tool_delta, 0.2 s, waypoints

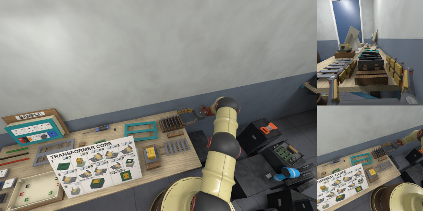R 178 838 598, -97 3 -26, -26 0 97, 106. Base. Camera 1669, 0 75 66, 100 0 0

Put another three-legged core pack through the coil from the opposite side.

R483500504500502501500 B500500500
